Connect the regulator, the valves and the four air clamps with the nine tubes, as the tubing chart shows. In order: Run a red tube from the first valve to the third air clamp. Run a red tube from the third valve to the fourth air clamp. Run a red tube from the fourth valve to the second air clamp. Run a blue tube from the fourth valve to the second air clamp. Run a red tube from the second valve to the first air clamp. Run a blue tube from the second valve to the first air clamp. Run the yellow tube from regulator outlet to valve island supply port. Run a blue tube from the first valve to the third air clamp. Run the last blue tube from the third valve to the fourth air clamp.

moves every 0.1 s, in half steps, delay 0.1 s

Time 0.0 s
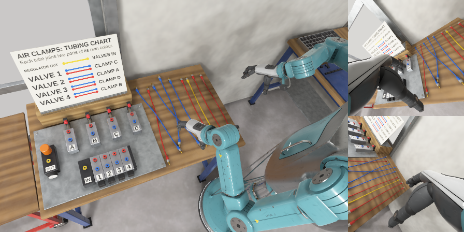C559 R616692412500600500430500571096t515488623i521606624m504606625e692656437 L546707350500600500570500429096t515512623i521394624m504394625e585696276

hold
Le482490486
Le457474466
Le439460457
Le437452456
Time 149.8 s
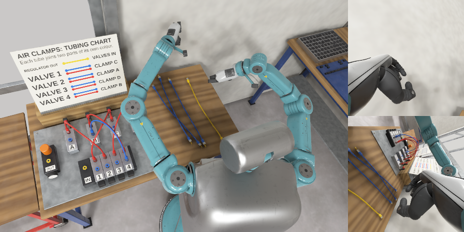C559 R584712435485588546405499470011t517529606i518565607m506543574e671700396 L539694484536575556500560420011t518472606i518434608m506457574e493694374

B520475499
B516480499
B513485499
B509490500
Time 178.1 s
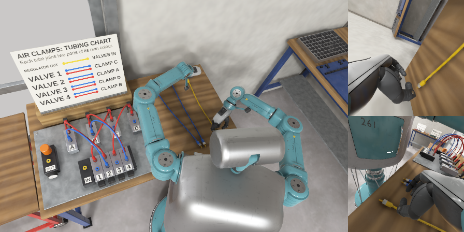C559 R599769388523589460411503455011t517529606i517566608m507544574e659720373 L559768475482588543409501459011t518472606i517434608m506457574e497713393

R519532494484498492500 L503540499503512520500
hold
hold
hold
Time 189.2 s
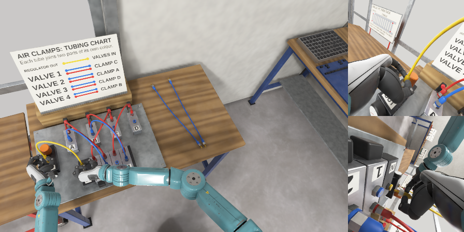C559 R432755335445541573420500440001t518535606i520557607m507545562e548725308 L394756342512541590599500486002t518466606i519443608m506455563e435732226

L499498502
hold
L501498503
hold
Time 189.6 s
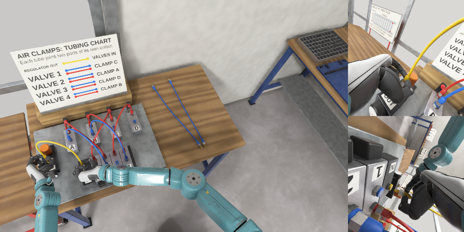C559 R432755335445541573420500440001t518535606i520557607m507545562e548725308 L394756342512541590599500486002t518466606i519443608m506455563e435732227

hold
hold
R500506500499500511500 L497508496501500507500
R499510497499500520500 L496514494503500513500
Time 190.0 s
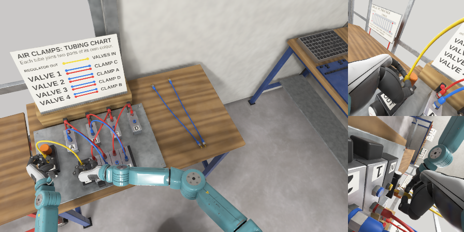C559 R432756335443538573420496440001t518535606i520557607m507545562e549727308 L394757341511541591599503486002t518466606i519443608m506455563e435733226

R500514500502500514500t501509496i500491495 L497516496502500510500
R500512500t501508496i500492495 L500514500
R498512499 L500514500
R498514499 L500514500
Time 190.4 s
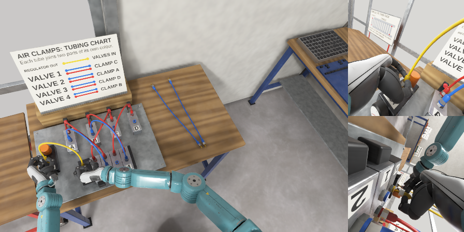C559 R432758335441535573421493440001t517535606i519557607m507545562e550733306 L394759341510540591599506486002t519466606i519443607m506455563e436736226

R500510500 L498510499500500500500t500491496
Rt502509496i502491495 Lt500489495i502512493
Rt502511495i502490494 L498506499t500487494i502513491
Rt502513493i502488493 Lt501485493i503515490
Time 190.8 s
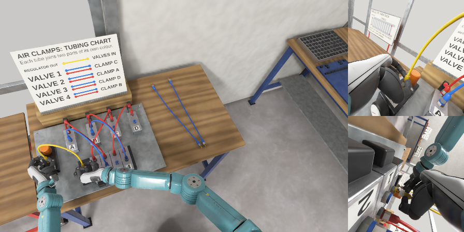C559 R432758335441535573421493439001t517535606i519557607m507545562e550734306 L394760341510540591599506486002t519466606i519443607m506455563e437736227

Rt503515492i503486492 Lt501483491i504516488
Rt503518490i502484489 Lt501482490i503518487
R504508506t503519489i499483487 L500508500
R504508505t504520489i502482488 L502510501
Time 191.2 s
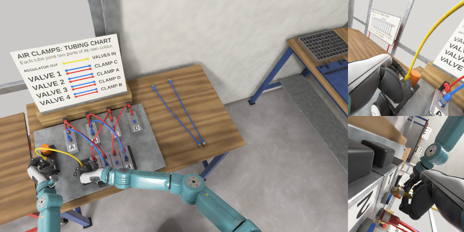C559 R432759335441535573421493439001t516535606i519557607m507545562e550734306 L393760341510540591599507486002t519466606i519443607m506455563e437736227

R503512504 L501514498
R502514505 L500518500
R502516505 L500516500
R502516505 L500518500
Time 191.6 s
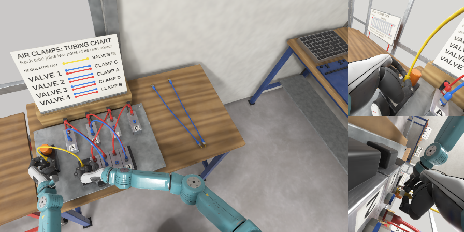C559 R432760335441535573421493439000t516536606i519557607m507545562e550734306 L394761341510540591599507486002t519466606i519443607m506455563e438737227

R502518505 L500522500
R502520505 L500524500
R501522507 L498526499
R501524507 L498528499
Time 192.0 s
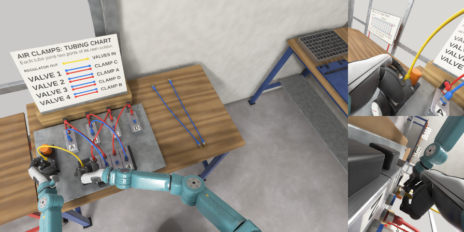C559 R432760335441534573421492439000t515536606i519557607m507545562e549735305 L394761341510540591599507486001t521465606i519443607m506455563e438738227

hold
hold
hold
R504516506
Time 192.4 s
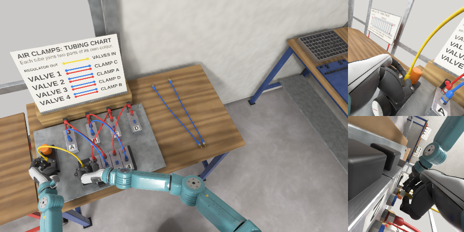C559 R432760335440535573421492439000t515536606i519557607m507545562e549735305 L394762341510540591599507486001t521465606i519443607m506455563e439738228

R504510506t507519489i504481487
R502504505
R503500504
R501502503500500500500
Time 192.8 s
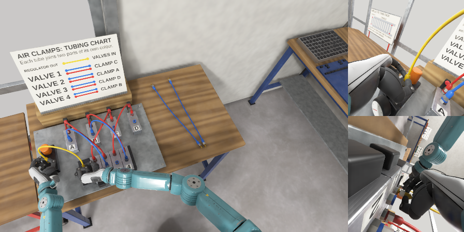C559 R433760335441535573421493439000t517536606i518557607m507545562e550735306 L394762341510540591599507486001t521465606i519443607m506455563e438738227

R501506503
R501508503
R500512504
R500514504 Lt498483490i504519486
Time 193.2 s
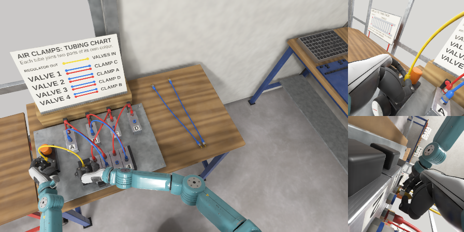C559 R433760335441534573421492439000t517536606i518557607m507545562e550735305 L394762341510540591599507486001t521465606i519443607m506455563e438738228

R500518504
R502522505
R502522505
R501522507
